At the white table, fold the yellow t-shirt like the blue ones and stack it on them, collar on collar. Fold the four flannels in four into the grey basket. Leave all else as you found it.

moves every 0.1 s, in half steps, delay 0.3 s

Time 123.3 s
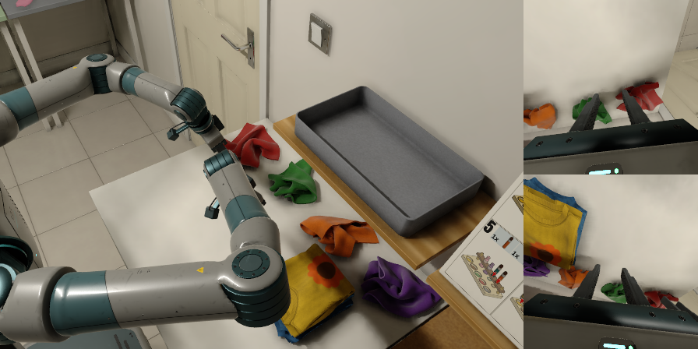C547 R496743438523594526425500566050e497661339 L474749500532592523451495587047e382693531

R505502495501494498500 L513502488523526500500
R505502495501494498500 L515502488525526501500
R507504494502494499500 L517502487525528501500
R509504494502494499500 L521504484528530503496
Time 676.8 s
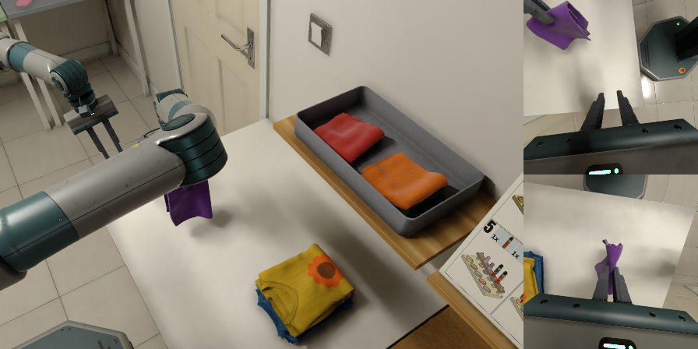C547 R448732460500600500447500585009e470629386 L394733487523597491417515446029e306677537

R499434496e500444500 L499434498e502442501
R501444496e499450502 L499444498e502446499
R501444498e499450502 L499444498e502448499
R499446498e499452502 L499446496e502448499
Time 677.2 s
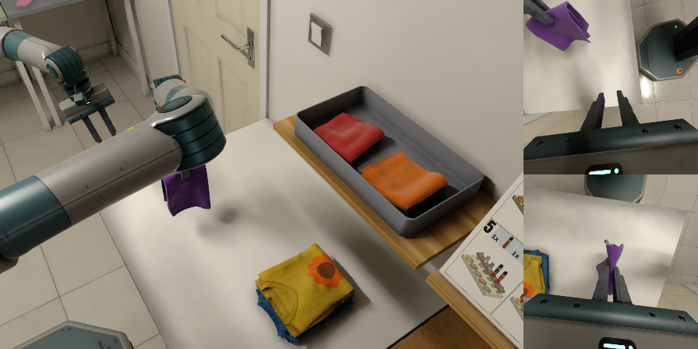C547 R448721460500600500447500585009e470619386 L393723487523597491417515446029e306667537

R499444498e499452502 L499444496e502448499
R499446496e499452502 L499444496e502448499
R499444496e501450502 L499444496e502448499
R499442496e501448502 L499442496e502446499
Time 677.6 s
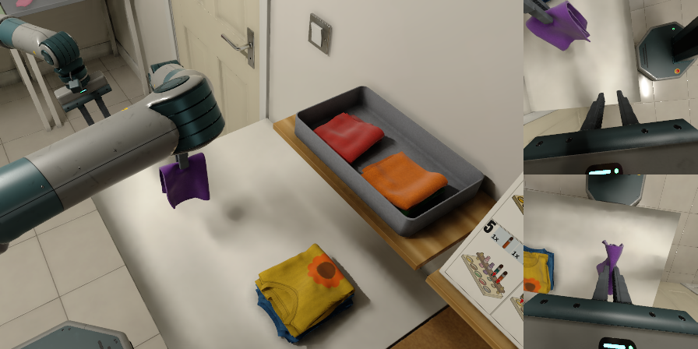C547 R448713460500600500447500585009e470610386 L393714487523597491417515446029e306658537

R499440496e499446502 L499440496e502444499
R499442496e499448502 L499442498e502444499
R499450496e499454504 L499450498e502448499
R499462498e500464506 L499462498e499456498
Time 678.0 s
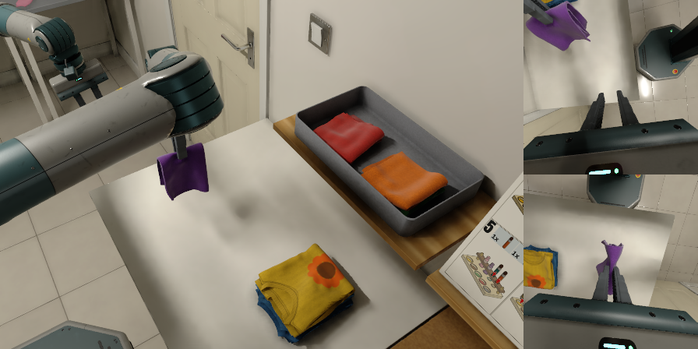C547 R448704460500600500447500585009e470600386 L393705487523597491417515446029e306649537

R499478498
hold
hold
hold
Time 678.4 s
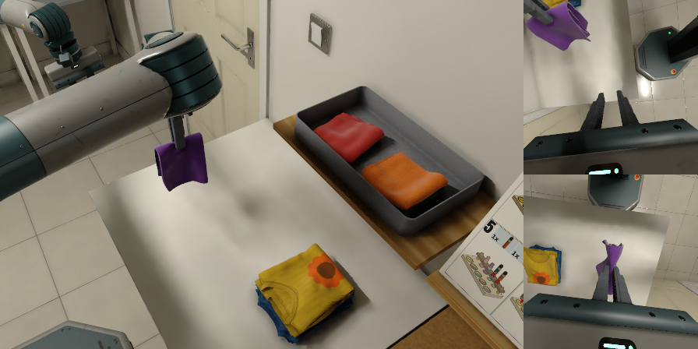C547 R448697460500600500447500585009e470593386 L393698487523597491417514446029e306641537

R499496496
hold
L499496496
B501499500
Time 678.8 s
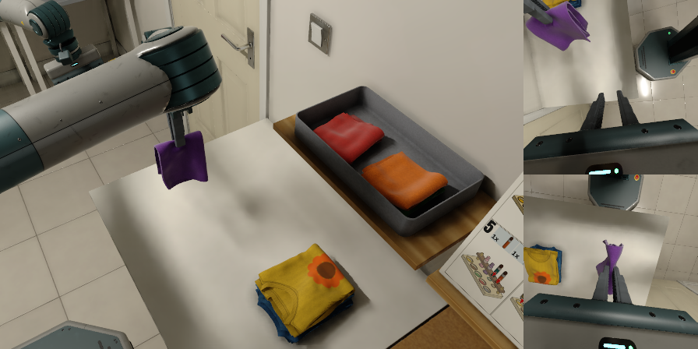C547 R448696461500600500447500585009e470593386 L393698488523597491417514446029e306641537

B508495500
B520488500
B532480500
B540474500
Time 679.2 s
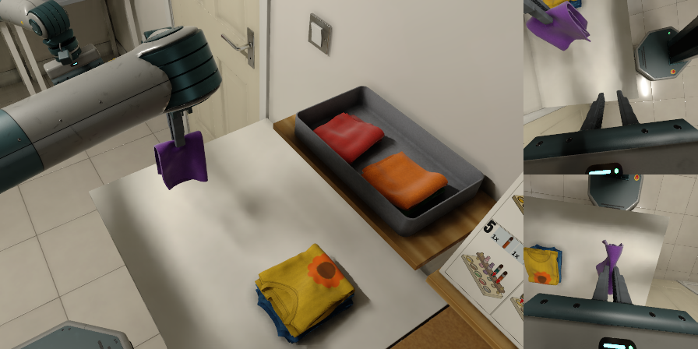C547 R448696460500600500447500585009e471593386 L394697487523597491417515446029e307641537

B544471500
B545471501
B540474501
B532480500
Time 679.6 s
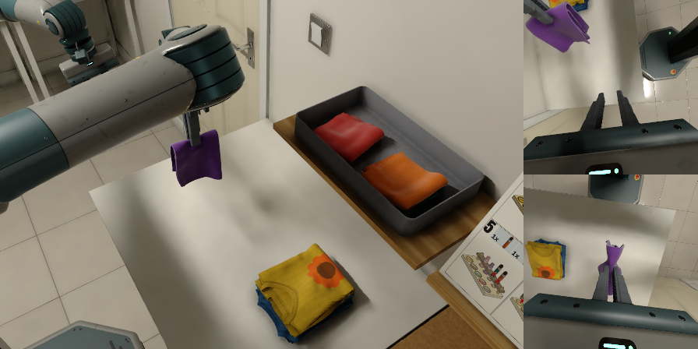C547 R468697461500600500447500585009e489593386 L413698488523597491417514446029e326641537

B521487500
hold
hold
hold
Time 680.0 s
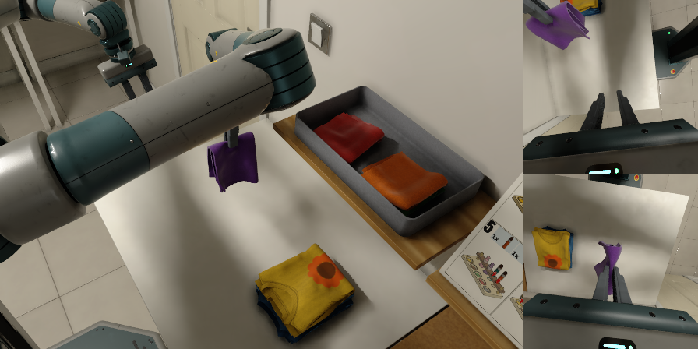C547 R484697461500600500447500585009e505592386 L429697488523597491417514446029e341640537

hold
hold
hold
hold
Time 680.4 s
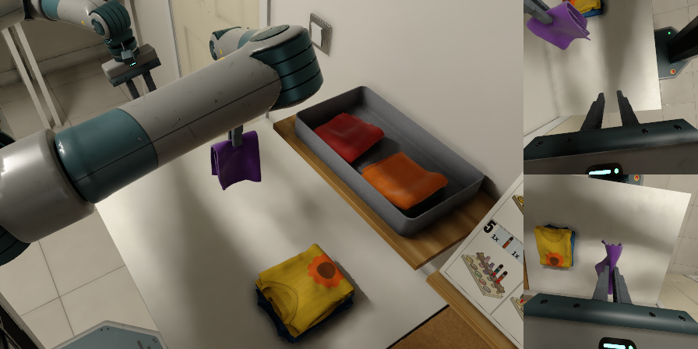C547 R483696461501600500447500585009e506593387 L428697488523597491417515446029e341640537

hold
hold
hold
hold
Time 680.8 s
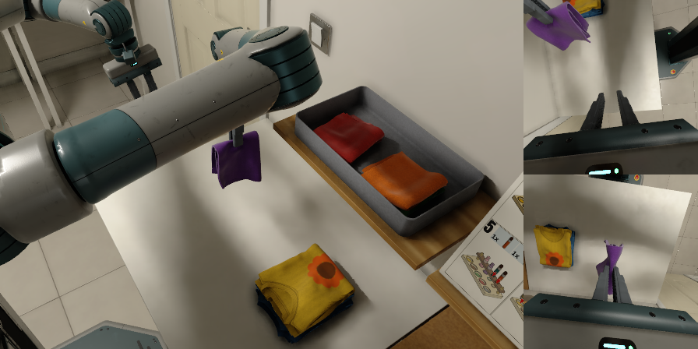C547 R484697461500600500447500585009e506593386 L430697488523597491417514446029e342641537

hold
hold
hold
R495480491500502500500
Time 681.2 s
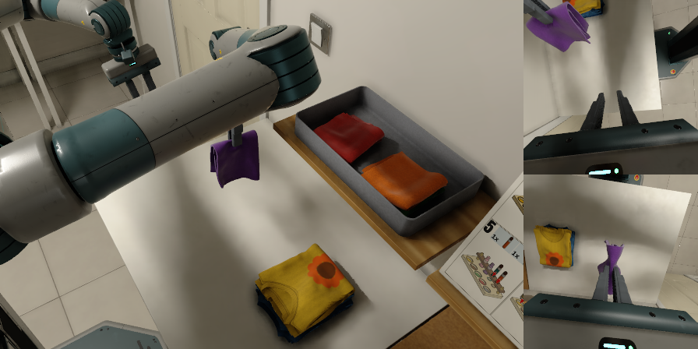C547 R484696461500600500447500585009e506593387 L429697488523597491417515446029e341641537

R491462484500504500500
R490446478502506499500
R491440473502506499500
R495438474499506498500
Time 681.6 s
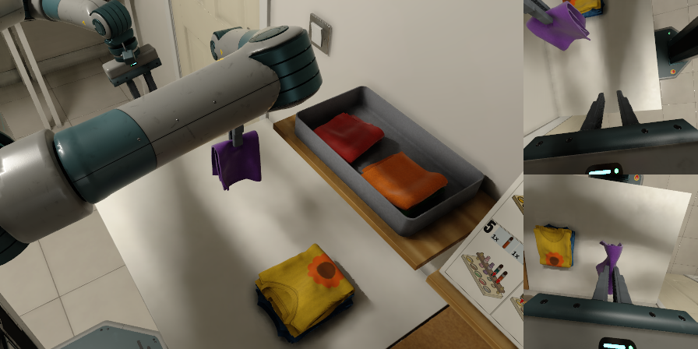C547 R484695461500600500447500585009e506591386 L429697488523597491417514446029e341641537

R495434474499508498500
R497432474500508500500
R499428473500510500500e499452471
R501426473500508500500
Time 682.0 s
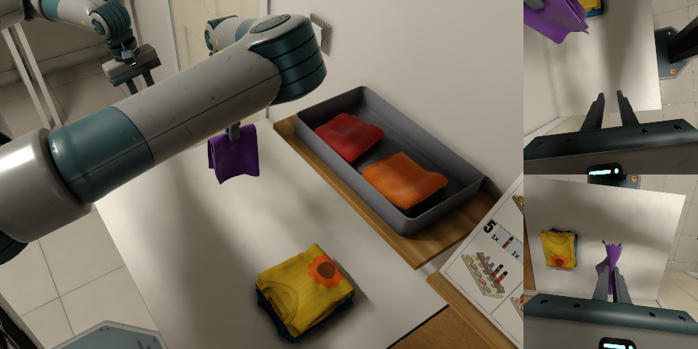C547 R482684457501600500451500587009e506584381 L429697488523597491417515446029e341641537

R503424472499510498500
R507422471501510498500
R509420471501510498500
R513420472502510499500
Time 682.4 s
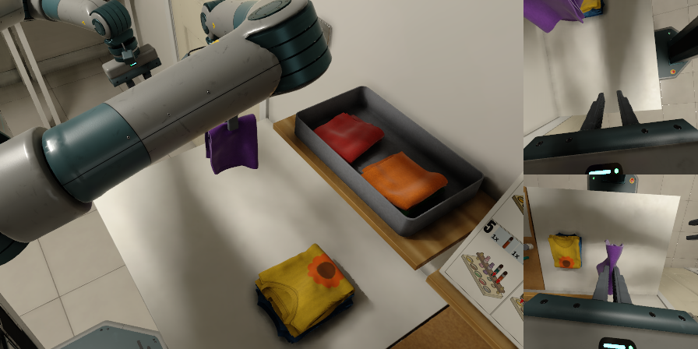C547 R482674453502600501455500589009e506576376 L429697488523597491417514446029e341641537

R515418471500512500500e496456462
R519418470499514498500e492454463
R523416471499518496500e488450464
R536412474500522494500e488454464
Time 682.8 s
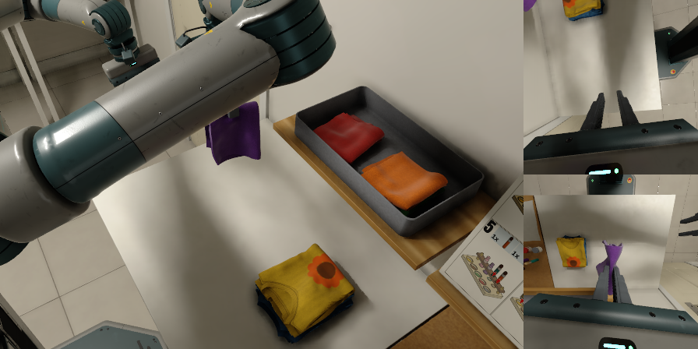C547 R484660448503600502461500592009e506568369 L429697488523597491417515446029e341641537

R551408480502526493500e487454466
R569404488502530491500
R583406492502530491500
R590416496501532489500
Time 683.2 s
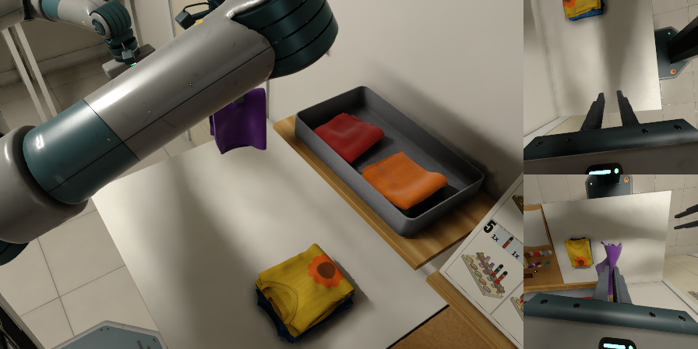C547 R489647445505600501470500595009e504560362 L429697488523597491417515446029e341641537

R591430498501532489500
R585452500505532488500
R575472501510530489500
R566488499516528490500
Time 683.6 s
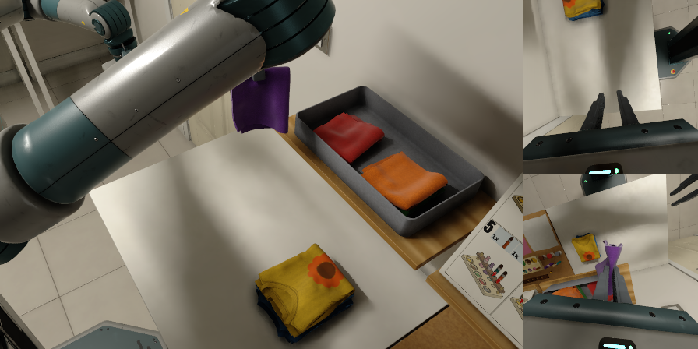C547 R502632444510600501487500599009e502554359 L429697488523597491417515446029e341641537

R562494498520528488500e506500476
R560498498522526488500e505500474
R556500499522526488500
R552502501522526490500
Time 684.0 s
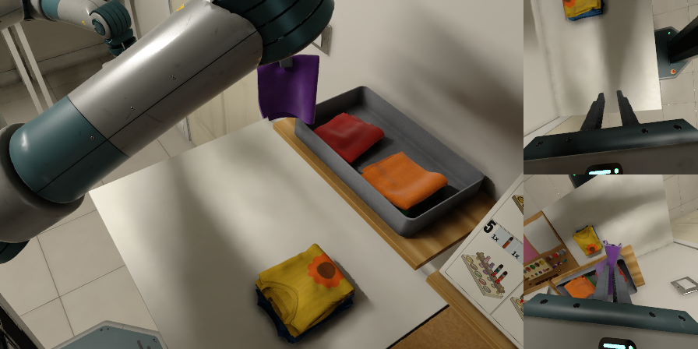C547 R516628445517598505506494600009e502554356 L429697488523597491417515446029e341641537

R550502501522526490500
R549502499522526490500
R549502499522526490500
R546502500522524490500
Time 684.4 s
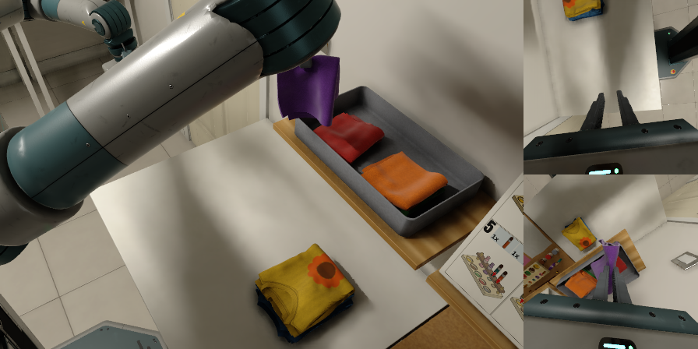C547 R525628445524596514520481596009e503554351 L429697488523597491417515446029e341641537

R544504503522524490500
R543504505520524488500
R543504505520524490500
R541504508520524490500e502502499
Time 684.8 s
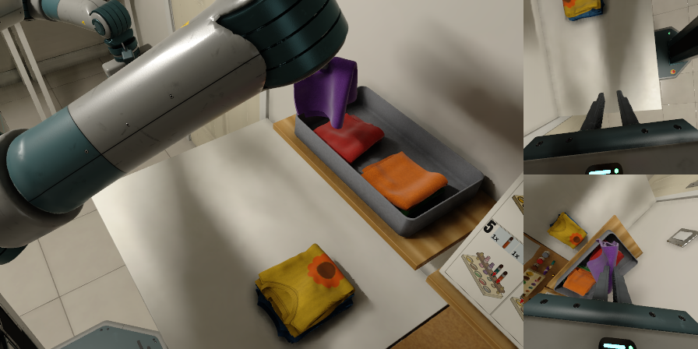C547 R533629446531593521531470590009e504555347 L429697488523597491417515446029e341641537

R539504508522524490500
R538504509522522490500
R536504509523520492500
R536506509523518492500
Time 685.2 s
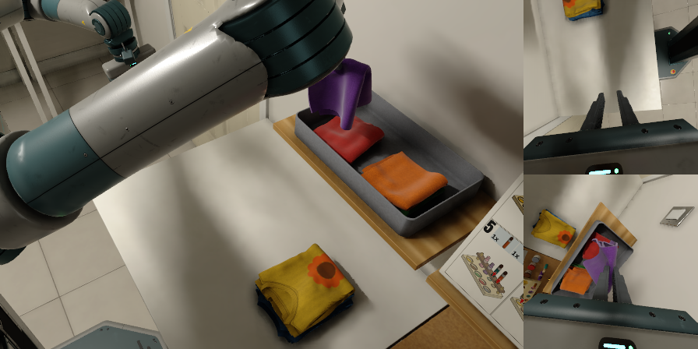C547 R540630447539588526541458581009e505555346 L429697488523597491417515446029e341641537

R534508510523516494500
R534510510523516492500
R531510508521516492500
R529510509521516492500
